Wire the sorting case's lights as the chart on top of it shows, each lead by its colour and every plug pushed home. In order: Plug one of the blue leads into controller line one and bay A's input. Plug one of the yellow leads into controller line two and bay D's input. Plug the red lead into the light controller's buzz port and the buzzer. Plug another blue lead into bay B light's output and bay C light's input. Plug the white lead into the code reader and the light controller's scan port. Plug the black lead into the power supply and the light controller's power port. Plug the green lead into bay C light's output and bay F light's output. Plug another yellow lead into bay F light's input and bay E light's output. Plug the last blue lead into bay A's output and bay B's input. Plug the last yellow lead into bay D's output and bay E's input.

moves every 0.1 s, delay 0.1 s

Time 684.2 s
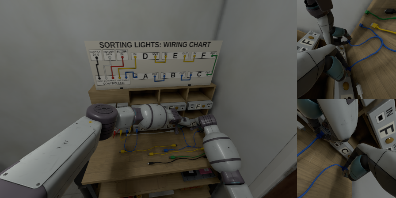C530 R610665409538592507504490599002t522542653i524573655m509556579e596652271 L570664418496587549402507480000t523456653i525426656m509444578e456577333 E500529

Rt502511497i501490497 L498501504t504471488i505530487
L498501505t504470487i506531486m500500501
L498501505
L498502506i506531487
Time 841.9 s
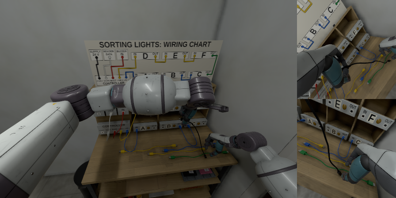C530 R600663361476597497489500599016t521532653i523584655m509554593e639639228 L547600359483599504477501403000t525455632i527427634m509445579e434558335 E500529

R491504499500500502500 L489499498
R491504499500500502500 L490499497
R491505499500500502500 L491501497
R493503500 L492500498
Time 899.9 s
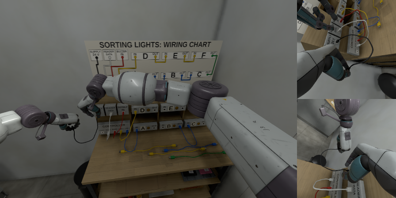C530 R423605379507595531403499525011t522536653i523580655m508555593e557553335 L380632381470588536424501435000t522455653i524428655m508444578e333563244 E500529

R511503484501512499500 L503512502500512500500
R511504482501513499500 L504512502500512500500
R511504481501514500500 L504512502500511500500
R511505482502514500500e502495500 L506512502500512500500
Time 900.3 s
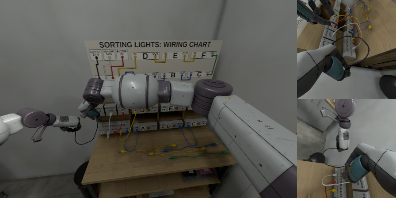C530 R428607371513594531410498543011t522536653i523580655m508555593e559552335 L382637382476588541414501449000t522455653i524428655m508444578e334565246 E500529

R511505483502514499500 L505513502500512500500
R512504482501513499500 L505513502500512500500
R512504481501513499500 L504513503500511500500
R513505481501514499500 L505513503500512500500
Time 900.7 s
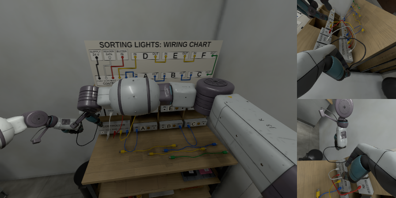C530 R433608364519594530420497560011t522536653i523580655m508555593e560551335 L385642383484588545406500465000t522455653i524428655m508444578e335567249 E500529

R512505481501514498500 L505513502500512500500
R511507484501514499500 L505513502500510500500e504504510
R510508488502514499500 L507512502499508500500
R509512492502514500500 L508510503499505500500
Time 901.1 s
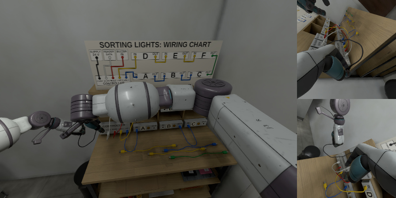C530 R439611357525593527434496575011t522536653i523580655m508555593e558552335 L388648385491588546402501479000t522455653i524428655m508444578e337570253 E500529

R508515495501514501500e490507501 L509510503499503500500
R507516497501514501500 L509509504500502500500
R506514498501513501500 L510508504
R506514498501513501500 L509508503500501500500
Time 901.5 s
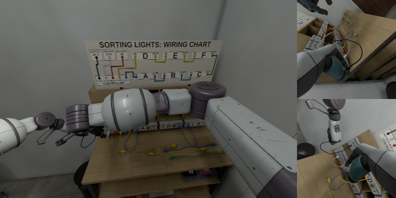C530 R442617355528593523450493587011t522536653i523580655m508555593e555556335 L391651385492588546401500483000t522455653i524428655m508444578e338572256 E500529

R507515497501514501500 L510509503500502500500
R507516497502514501500 L510510503500502500500
R506515499502514501500e490510499 L511510504500502500500
R506515499501514501500 L510510504
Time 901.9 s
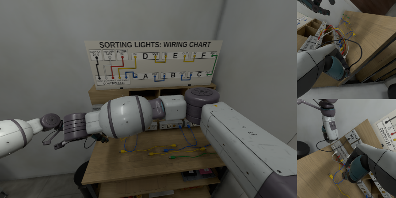C530 R445624354530594519469491595011t522536653i523580655m508555593e551561335 L396656387494588546401500486000t522455653i524428655m508444578e339575259 E500529

R506514499501513501500 L509509503501502500500
R507515498502513501500 L509510502
R507516499502514501500 L509509503500502500500
R507517500502514502500 L510509504
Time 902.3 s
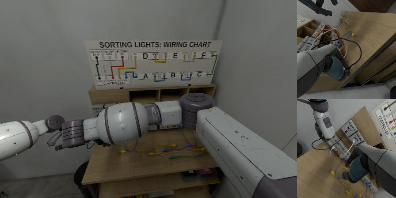C530 R448630354531594515489488599011t522536653i523580655m508555593e548568334 L400660388495588547401500488000t522455653i524428655m508444578e341578262 E500529

R506520501502513502500e493516498 L510507505500501500500
R506524503502513502500 L511507504
R506528505503513503500 L510505504e503500508
R506529507503513503500 L510504504
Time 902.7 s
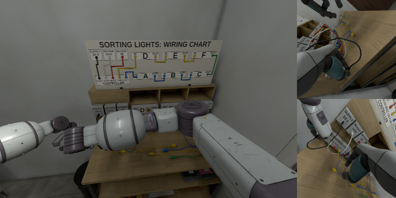C530 R450640354529595511509485598011t522536653i523580655m508555593e546576333 L404662390495588547401500489000t522455653i524428655m508444578e343579265 E500529

R505527507503512503500 L510502504
R503517505502508502500e496511496 L507502503
hold
R500499500
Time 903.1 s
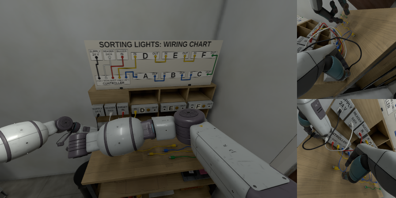C530 R452647357528595511522483596011t522536653i523580655m508555593e544582331 L407663391495588547401500489000t522455653i524428655m508444578e344579267 E500529

hold
hold
hold
hold
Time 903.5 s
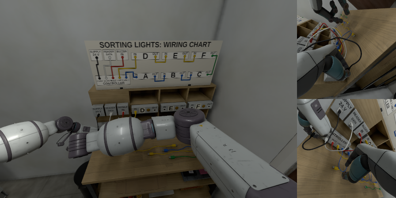C530 R452647356528595511521483596011t522536653i523580655m508555593e544582331 L407663391495588547401500489000t522455653i524428655m508444578e344580267 E500529

R501500501 L500499501
hold
hold
hold
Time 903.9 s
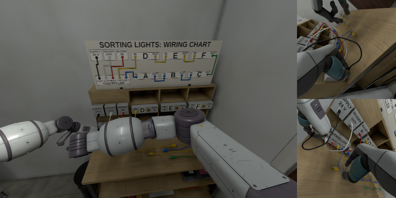C530 R452647357528595511521483596011t522536653i523580655m508555593e544582331 L407663391495588547401500489000t522455653i524428655m508444578e344580267 E500529

R501511502501505501500 L504502501
R503522505502509502500 L508504502
R504526506503511503500e497529492 L509505503
R503520507503510503500e498531490 L508503505
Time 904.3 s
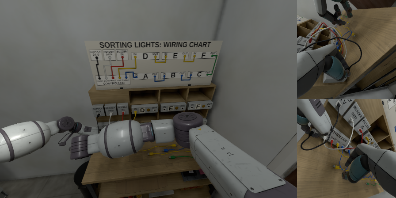C530 R453654358526596510532482593011t522536653i523580655m508555593e543589329 L409664392495588547401500489000t522455653i524428655m508444578e345580269 E500529

R502517507502509502500 L506502504
R501514508502508502500 L505502503
R500512508503507502500 L503502503
R499511507502506502500 L503502503
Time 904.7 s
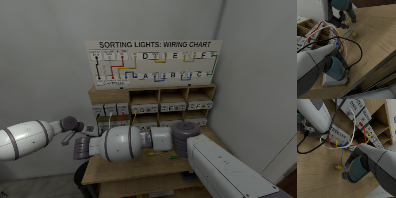C530 R453661362524597509544480588011t522536653i523580655m508555593e541597326 L412665394495588547401500489000t522455653i524428655m508444578e346581271 E500529

R500510507502505501500 L502501503
R500507506502505501500 L502500503
R500505505501504501500 L502501502
R499504504501503501500
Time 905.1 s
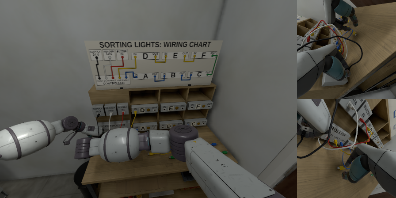C530 R453664364524597509550479584011t522536653i523580655m508555593e539599325 L412666395495588547401500489000t522455653i524428655m508444578e347582272 E500529

R499503503 L501501501
R499502501
R500501501
hold
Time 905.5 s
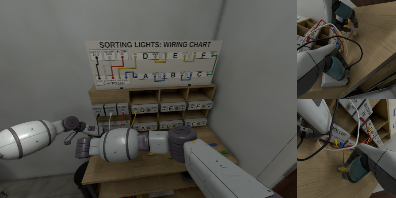C530 R453665365523597510551479583011t522536653i523580655m508555593e539600325 L413666395495588547401500489000t522455653i524428655m508444578e347582272 E500529

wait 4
R500501499 L500500499
hold
hold
R500499500500501500500
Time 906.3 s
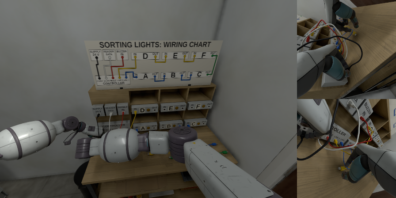C530 R453665365523597510551479583011t522536653i523580655m508555593e539600325 L413666395495588547401500489000t522455653i524428655m508444578e347582272 E500529

hold
hold
L500500502500499500500
L500500503500498500500
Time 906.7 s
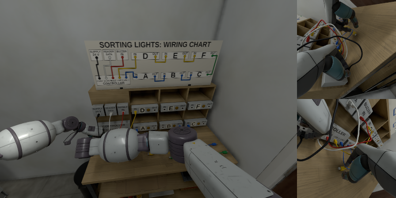C530 R453665365523597510552479583011t522536653i523580655m508555593e539600325 L413666395495588547401501488000t522455653i524428655m508444578e347582272 E500529

L500500503500497500500
L500499503500497500500
L499498503500497500500
L499499503
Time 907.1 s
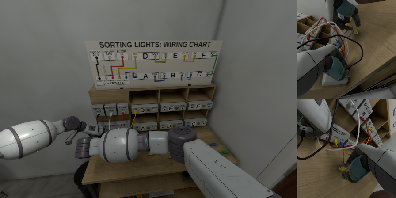C530 R453665365523597510552479583011t522536653i523580655m508555593e539600325 L412666397493588546401501484000t522455653i524428655m508444578e347582273 E500529

L499500502500499500500
L500500501
Lt502483494i503517493
hold
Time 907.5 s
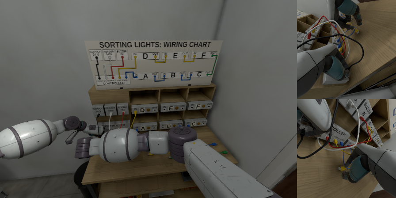C530 R453665365523597510552479583011t522536653i523580655m508555593e539600325 L412666397493588546401501483000t522455653i524428655m508444578e348582273 E500529

hold
L500499500
hold
L501499501
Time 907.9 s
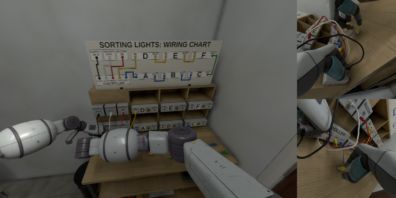C530 R453665365523597510552479583011t522536653i523580655m508555593e539600325 L412665397493588546401501483000t521455653i524429654m508444578e348582273 E500529

hold
hold
L500500501
hold
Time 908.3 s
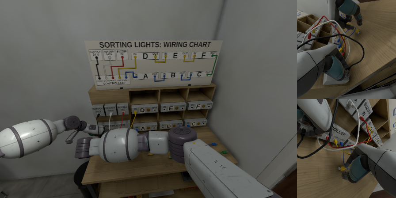C530 R453665365523597510552479583011t522536653i523580655m508555593e539600325 L413665397493588546401501483000t521455653i524429654m508444578e348582273 E500529

L500500501
L500500501
L500500502
hold
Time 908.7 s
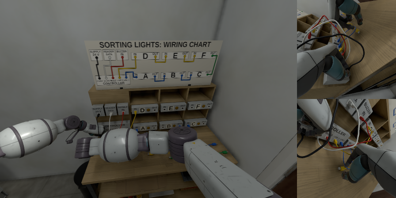C530 R453665365523597510552479583011t522536653i523580655m508555593e539600325 L413665398493588546401501483000t521455653i524429654m508444578e348582274 E500529

L500500502
hold
L500500502
hold
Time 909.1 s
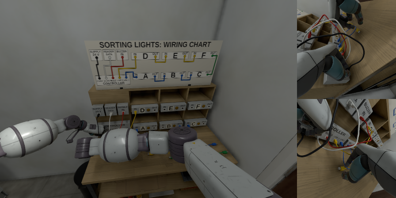C530 R453665365523597510552479583011t522536653i523580655m508555593e539600325 L412665399493588546401501483000t522455653i524429654m508444578e348582274 E500529

hold
L500499501
hold
hold
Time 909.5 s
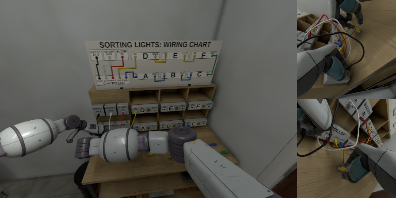C530 R453665365523597510552479583011t522536653i523580655m508555593e539600325 L412665399493588546401501483000t522455653i524429654m508444578e348582274 E500529

L500500501
hold
L499501501
hold
L499502501
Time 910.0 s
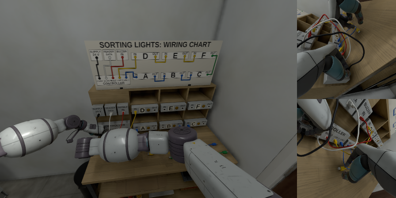C530 R453665365523597510552479583011t522536653i523580655m508555593e539600325 L412665399493588546401501483000t522455653i524429654m508444578e348582274 E500529

hold
L499502502
L499501503
L499501503
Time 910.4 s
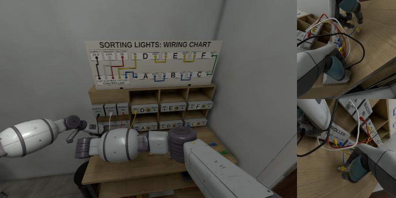C530 R453665365523597510552479583011t522536653i523580655m508555593e539600325 L412666399493588546401501483000t522455653i524429654m508444578e349583275 E500529

L499501503
L499501503
hold
hold
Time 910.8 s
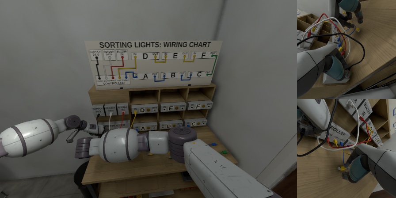C530 R453665365523597510552479583011t522536653i523580655m508555593e539600325 L412666400493588546401501484000t522455653i524429654m508444578e349583275 E500529

hold
L498500503
L498500504
hold
L499500504
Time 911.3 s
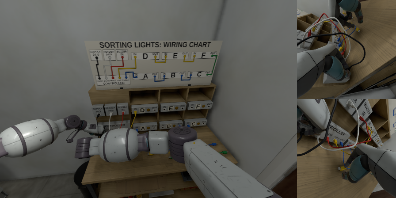C530 R453665365523597510552479583011t522536653i523580655m508555593e539600325 L412666400493588546401501484000t522455653i524429654m508444578e349583275 E500529

L498500505
hold
L498501506
hold
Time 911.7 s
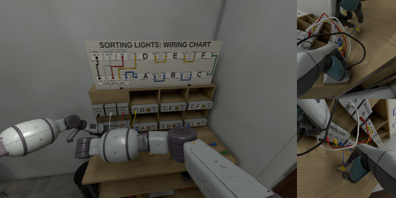C530 R453665365523597510552479583011t522536653i523580655m508555593e538600325 L412666400493589546401501484000t522455653i525429654m508444578e349583276 E500529

L498501507
hold
L498501508
hold
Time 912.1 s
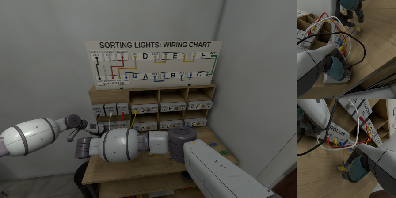C530 R453665365523597510552479583011t522536653i523580655m508555593e538600325 L412666401493589546401501484000t523455653i525429654m508444578e350583276 E500529

hold
hold
hold
L498500506
